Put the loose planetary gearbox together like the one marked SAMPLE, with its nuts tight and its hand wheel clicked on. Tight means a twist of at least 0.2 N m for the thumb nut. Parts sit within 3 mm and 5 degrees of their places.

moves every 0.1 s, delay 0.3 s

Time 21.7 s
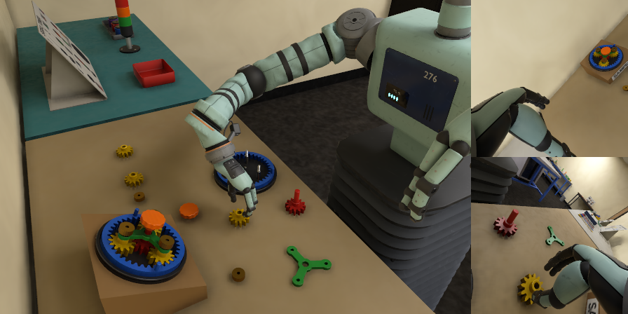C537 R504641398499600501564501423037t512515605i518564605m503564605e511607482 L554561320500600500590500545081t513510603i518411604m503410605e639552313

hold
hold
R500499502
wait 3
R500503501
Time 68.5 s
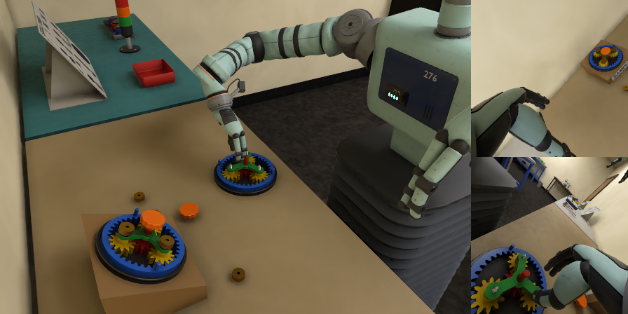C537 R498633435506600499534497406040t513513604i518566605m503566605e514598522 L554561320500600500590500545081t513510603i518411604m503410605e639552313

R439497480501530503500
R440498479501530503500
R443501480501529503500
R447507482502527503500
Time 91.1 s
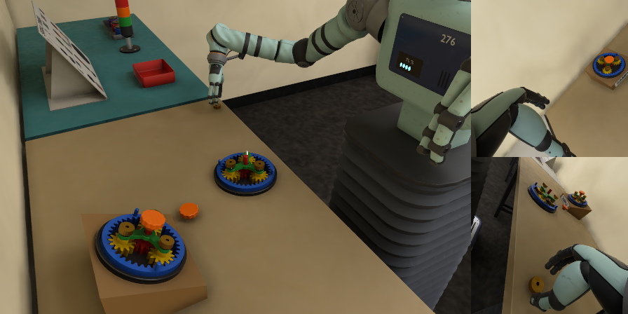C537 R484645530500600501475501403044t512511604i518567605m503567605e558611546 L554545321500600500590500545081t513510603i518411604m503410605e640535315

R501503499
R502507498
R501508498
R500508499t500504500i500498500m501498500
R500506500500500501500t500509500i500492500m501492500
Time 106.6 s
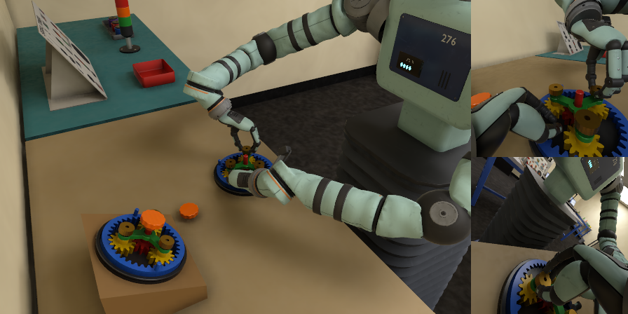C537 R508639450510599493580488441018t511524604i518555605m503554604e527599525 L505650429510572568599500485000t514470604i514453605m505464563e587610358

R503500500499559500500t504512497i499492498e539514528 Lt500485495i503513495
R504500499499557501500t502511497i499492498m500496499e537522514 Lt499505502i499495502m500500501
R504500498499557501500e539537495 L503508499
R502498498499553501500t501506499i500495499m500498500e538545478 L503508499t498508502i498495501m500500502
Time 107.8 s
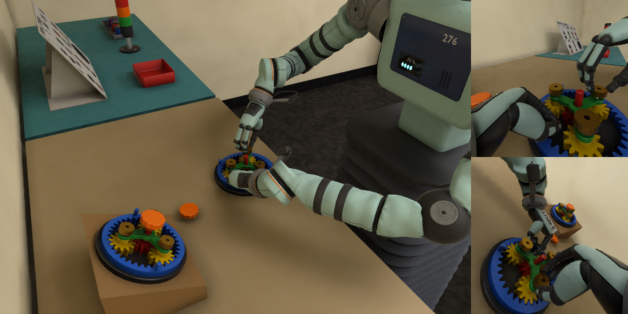C537 R509637450494599490458488410021t512524604i518558605m503557605e547605543 L505651430510572568599501485000t515466603i514454604m505464563e587610359

R498505498499443499500t500496500e465495462 Lt492512502i497491502
R499508498500443499500t500504500i499496500m500497500e464495454 L503509499
R499504497500443499500i499491500m500491500e464490450 L503509499t491512501i497490502
R499500497500442500500i500493500m500490500e467485448
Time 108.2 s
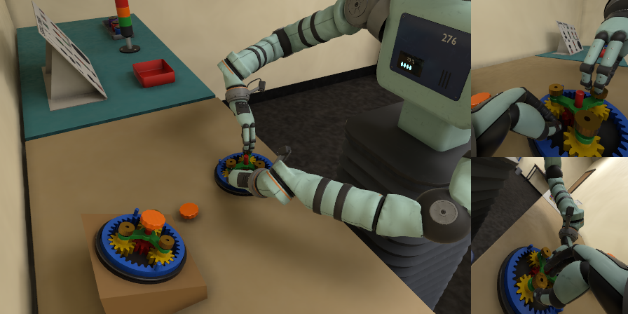C537 R508637450503599488529488405032t512518604i518562605m503562605e536599538 L505650430510572568599501485000t515467604i514455605m505463562e587610359

R500498498501442500500t500503500i500501500m501496500 Lt490512501i496489502
R499498498501453500500t500503501i500502500m501501501 Lt490512501
R499498499501484500500t500500501i500497500m501499500 Lt489512501i496488502
R500498501501515501500t501504499i500493499m500496499
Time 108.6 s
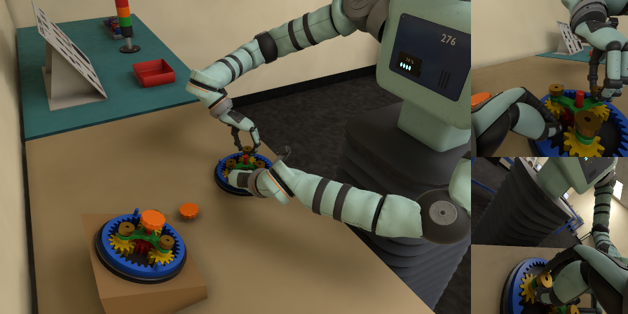C537 R508639450513599495595486471022t512521604i518557606m503555605e519594512 L505650430510572568599501485000t515468604i514454605m505463562e587610359

R501499503501539500500t501509497i500490498m500494498 Li496488502
R500499503500553500500t501511497 Lt488512502i496487503
R500499502500558500500i499492497e533519551
R500499502500559500500t502510497 Lt487512501
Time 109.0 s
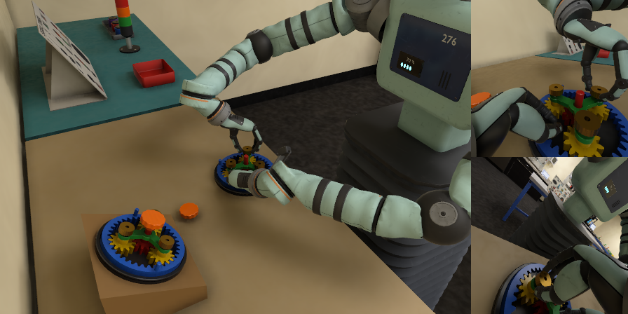C537 R508639449513599497597487479020t512523604i518556605m504555605e520594515 L505650430510572569599500485000t515469604i514454605m505463563e587610359

R500499501499559501500m500495498 Lt487513501i496486502
R500500501499559501500t503510497e539507540
R500500501499559500500t502509498i500491498m500494498e537510529 L501509499i496486501
R501499500499558500500e536520515 Lt487512500
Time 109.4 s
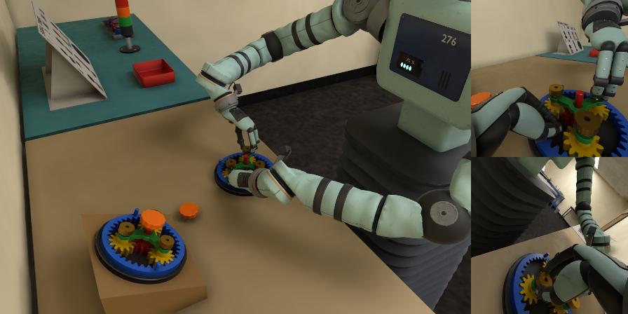C537 R508639450506599490546488412017t512525603i518555605m503554605e535600536 L506650429510572569599500485000t514469605i513453606m505463563e587610358

R502499499499557501500t500507498 Lt489509500i497491501
R501498498498554501500t500507498i499493498m501496499e537546479 Lt492505500i498495501
R499496498498542502500t500502499i499499499m501501499 Lt494502499i499498500
R499495499t500494501i499507500m500507500 Lt495499500i499500500
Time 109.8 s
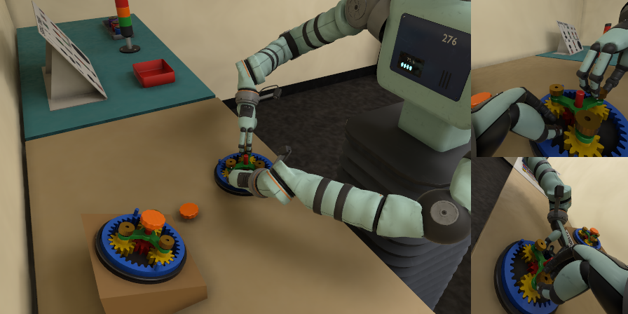C537 R508639450497599489472489405013t514527603i518553605m503553605e546605543 L505650429511572569599500485006t512474606i513447606m505463563e587610358

R499492499500483500500t501490502i500511501m500509500 L502510503t498497499i500504499
R499491500501455500500t501490501i500511501m500509500e467453530 L502509503t500493498i501508498
R497493502500446499500t500491500m500505500e464450522 Lt501485495i502517495m500500498
R496496502499446499500t500497500i500502500e466462505 Lt501479493i503522492m500500497
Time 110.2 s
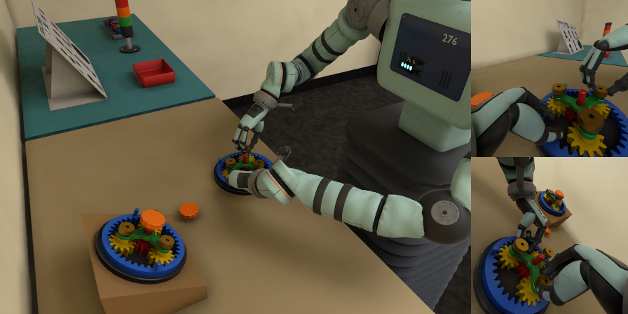C537 R508638450490599492427487432020t512523604i518555604m503557605e554615538 L505650429511572568599500484009t512476606i512445607m505463563e587609358

R497497500498445499500e467478489 Lt502476489i505524488
R498498498498444499500t500501500 L504508500t501479490i504519489m500500497
R499504497499443499500 Lt500482491i503517491
R499507497500443499500t500505500i500496500m500497500 L503508500t500486493i503514493
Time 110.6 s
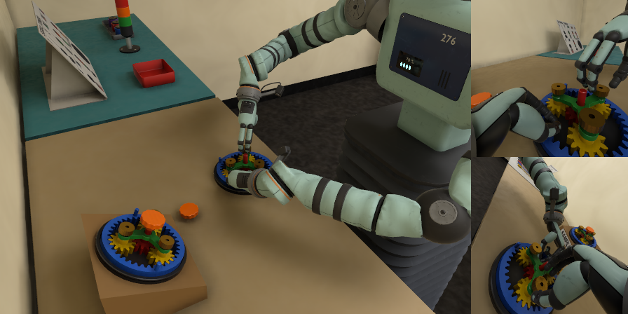C537 R508637450499599489498489401037t513514604i518563605m503563605e539599541 L505651429510573568599500485000t515465603i514457603m505463561e587610358

R499504498500443499500t500510500i500491500m500491500 L503508500t499490496i502510496m500500497
R500500498500443500500t500502500i500499500m500499500 Lt497497499i500502499
R500498498500443500500t500505499i500498499m500500499 L504508501t496503501i498496501
R500498498501453500500t500508498i500497499m500501500 L504509501t495507502i496494501m501501503
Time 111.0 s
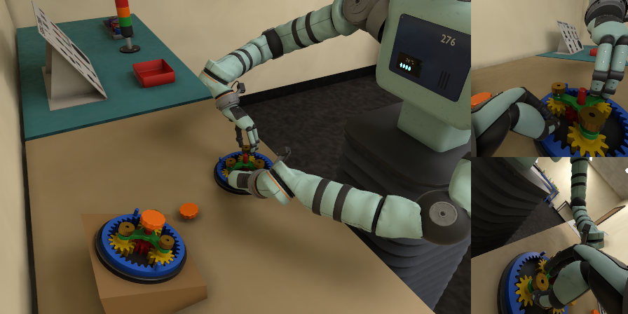C537 R508639450509599491574487434032t513517604i518561605m503562605e524596523 L505651429510573568599501485000t516463602i515459603m505462559e587610358

R500498499501483500500t501514497i500491498m500495499 Lt494507502i498495502m501501504
R500499500501515500500 Lt494508502i498495502m501501504
R501499502500539500500i500492498e517515533 L503509501t493508502i498495502m500500504
R501498503500553500500t502511497m500497499 Lt493508502i498494502m500500505
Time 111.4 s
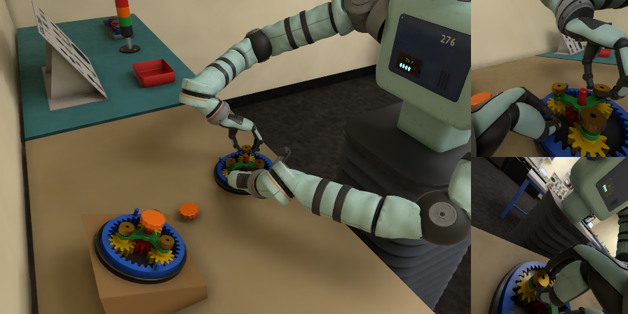C537 R508639449514599499599486498023t513523604i518557605m503560605e516591508 L505651429510572568599501485000t516465603i516455604m505463558e587610358

R501499503500558500500t502511498i499493499m500498500 Lt492508502i497494502m500500505
R502499502500559500500t503509498m500498500 Lm500500503
R502500501500559500500t504509498e539511547 Li496493501
R502500501499559500500t505511497i500494498m500497500 Lt492508501
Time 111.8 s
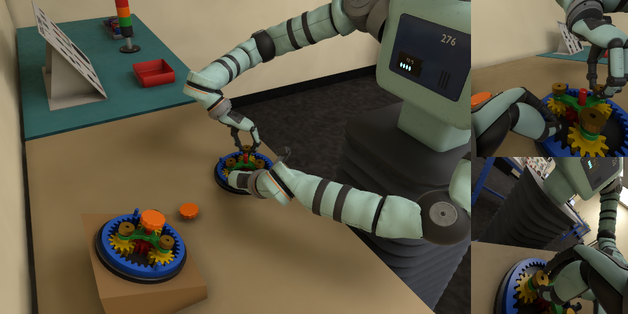C537 R508639450510599492580487441014t511527603i518553604m503554604e526597526 L505651429510572568599501485000t515468604i515454605m505464563e587610358

R503500500499559501500t507511497e536509530 L503509500
R504500498499557501500t505510497i500493498e536521515 Lt493507501
R504499496498557501500e537538496 Li497494501m499500500
R503498496498554501500t505507499i499495499e536548479
